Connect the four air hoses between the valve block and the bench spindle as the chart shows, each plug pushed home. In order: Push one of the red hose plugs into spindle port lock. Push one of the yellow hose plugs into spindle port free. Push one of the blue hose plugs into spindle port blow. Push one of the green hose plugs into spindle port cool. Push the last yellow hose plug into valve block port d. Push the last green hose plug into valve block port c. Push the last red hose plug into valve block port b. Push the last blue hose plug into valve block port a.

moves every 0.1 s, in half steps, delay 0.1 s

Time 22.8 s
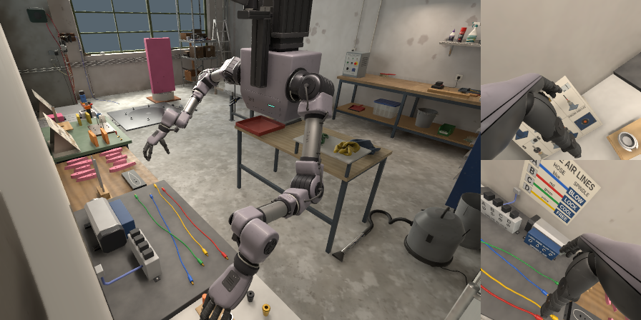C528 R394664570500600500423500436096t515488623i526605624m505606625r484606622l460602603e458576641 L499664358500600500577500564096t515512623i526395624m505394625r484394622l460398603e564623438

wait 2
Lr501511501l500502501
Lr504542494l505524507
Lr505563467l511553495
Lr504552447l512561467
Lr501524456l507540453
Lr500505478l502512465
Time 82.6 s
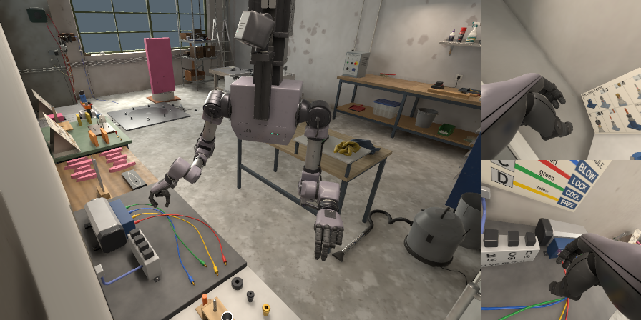C528 R417693496501600494400501501037t515521625i523573625m505573625r489540566l473538559e457658581 L573647390486575436519566573038t515479625i523427625m505427625r489460566l473462559e586669506

B496540563
B496538561
B496536558
B497533553
B497531549
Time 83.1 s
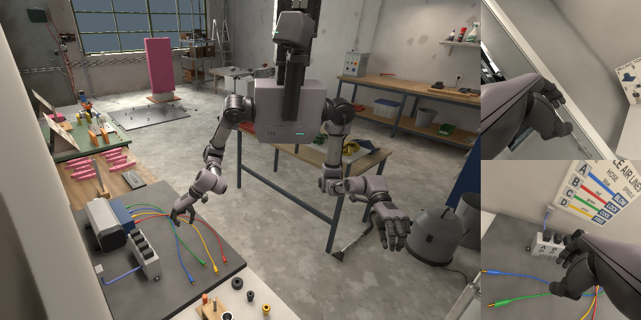C528 R450693468502600495402501478037t515521625i523573625m505573625r489540566l473538559e470657559 L627647401501575434502566575038t515479625i523427625m505427625r489460566l473462559e614669517

B498528544
B498524539
B498521535
B499519530
B499516525
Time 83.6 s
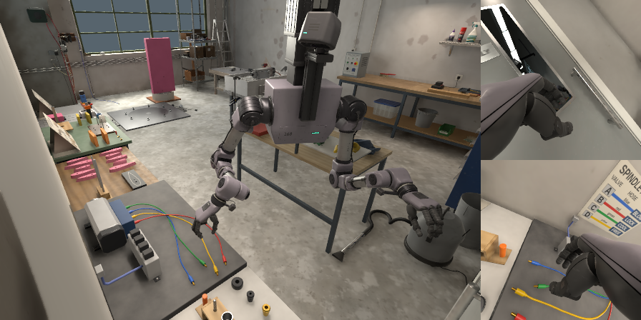C528 R476693454503600495407501464037t515521625i523573625m505573625r489540566l473538559e482657547 L660647414511575435490566575038t515479625i523427625m505427625r489460566l473462559e630669528

B499513520
B499509515
B500506510
hold
hold
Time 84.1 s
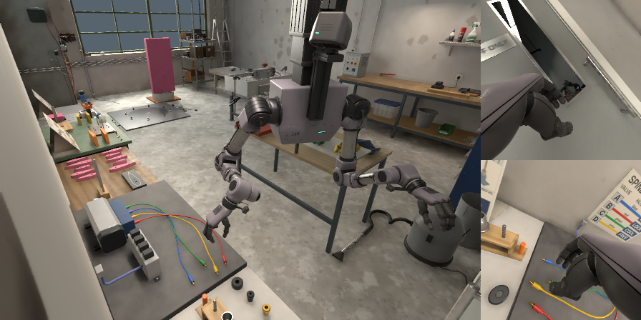C528 R486693450503600495409501458037t515521625i523573625m505573625r489540566l473538559e488657542 L673647421515575436486566574038t515479625i523427625m505427625r489460566l473462559e637669533

hold
hold
hold
R496522501
R489546503500502500500
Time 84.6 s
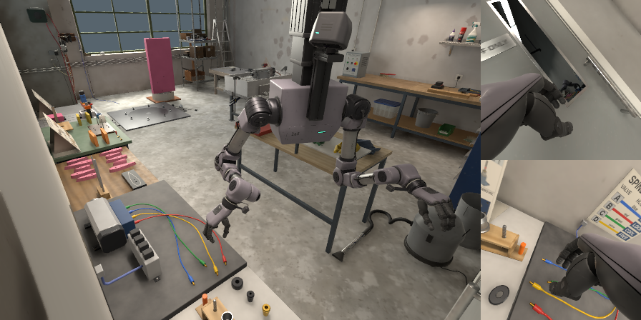C528 R486693450503600495409501458037t515521625i523573625m505573625r489540566l473538559e487657542 L673647421515575436486566574038t515479625i523427625m505427625r489460566l473462559e637669533

R486568506500504500500
R484580506500504500500
R484584506498504499500
R484582504498504499500
R489580503
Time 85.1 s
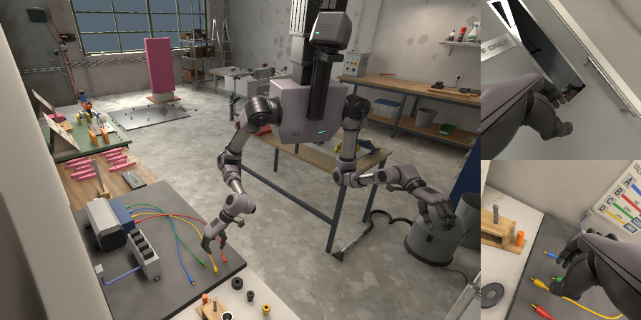C528 R482713451503600495408501461037t515521625i523573625m505573625r489540566l473538559e490658544 L673647421515575436486566574038t515479625i523427625m505427625r489460566l473462559e637669533

R494574500499502502500
R498562501
R499546502
R500524500
R500508500
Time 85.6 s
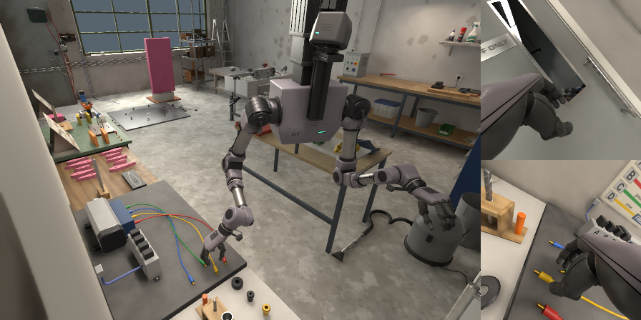C528 R481730451503600495407500462037t515521625i523573625m505573625r489540566l473538559e496661543 L673647421515575436486566574038t515479625i523427625m505427625r489460566l473462559e637669533

hold
hold
hold
R500516500
R500532500
R502540499
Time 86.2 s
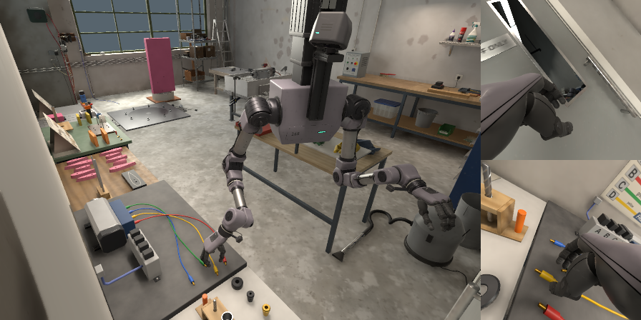C528 R481732451503600495407500462037t515521625i523573625m505573625r489540566l473538559e497661543 L673647421515575436486566574038t515479625i523427625m505427625r489460566l473462559e637669533

R502538499
R500530500
R500518500
R500510500
hold
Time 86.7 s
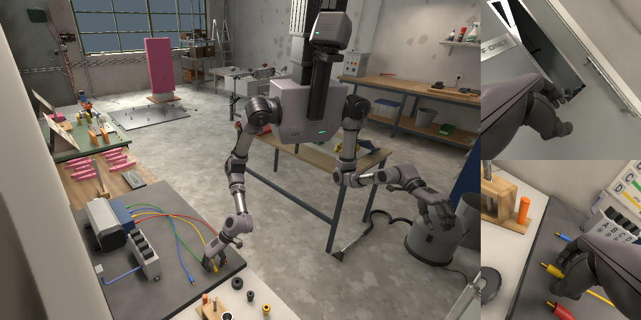C528 R481740451502600495407500462037t515521625i523573625m505572625r489540566l473538559e500663540 L673647421515575436486566574038t515479625i523427625m505427625r489460566l473462559e637669533

R502502501501500498500
Rm500501501
hold
Rt500503500i500498500m500500501
R502500501t500506500i499495500m500496501
Ri499495500
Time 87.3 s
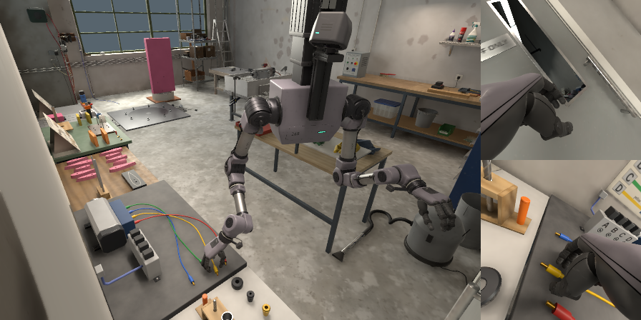C528 R481740451503600495407500462035t515522624i523572625m505572625r489540566l473538559e500663540 L673647421515575436486566574038t515479625i523427625m505427625r489460566l473462559e637669533

Rt500505500i499494500m500495500
Rt500504500i499494500m500495500
Rt500504500i499494500m500495500
Rt500504500i499494500m500495500
Rt500504500i499494500m500495500
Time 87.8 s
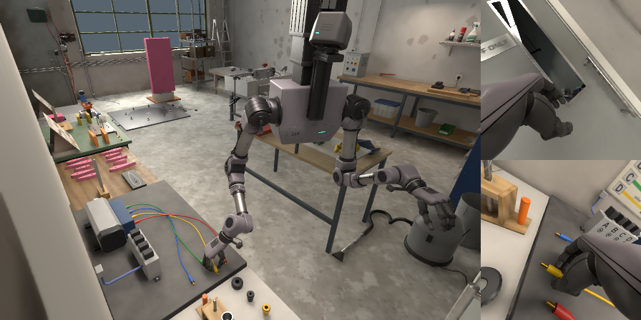C528 R481740451503600495407501462020t515530624i522563626m505565625r489540566l473538559e500663540 L673647421515575436486566574038t515479625i523427625m505427625r489460566l473462559e637669533

Rt500504500i499494500m500495500
R502504501t500505500i499494500m500495500
Rt500500499i500499499m500495500
Rt500500499m500495500
R501506502m500495500
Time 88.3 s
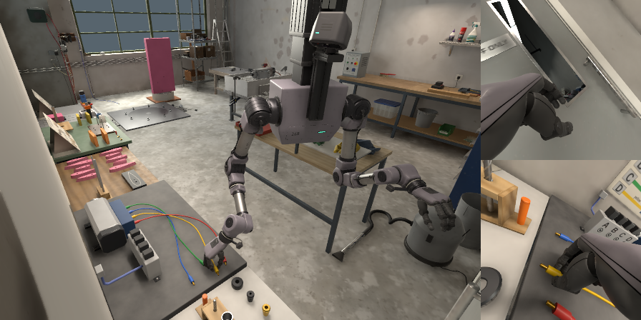C528 R481740451503600495407501462012t515532625i521559626m505558625r489540566l473538559e500663540 L673647421515575436486566574038t515479625i523427625m505427625r489460566l473462559e637669533

Rm500496500
Rt500504500i500498500m500500499
Rt501511497i500495498m500498498r500500498l500500499
Rt502518494i499492497m500495497r500500497l500500497
Rt502519494i499491497m500493497
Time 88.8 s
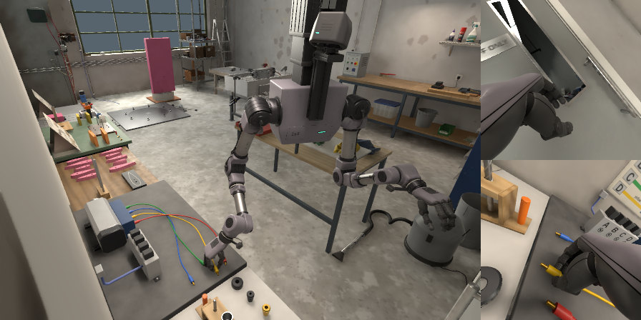C528 R481740451503600495407501462010t515532624i521558625m505556624r489540565l473538559e500663540 L673647421515575436486566574038t515479625i523427625m505427625r489460566l473462559e637669533

R499500502500502500500r500500497
R497484503500510500500i499491497m500493497r500500497l500500498
R493466509499520502500i499490497m500492497l500500498
R482462520499532502500r500500497l500500498
R474470534500542500500t502518494l500501498
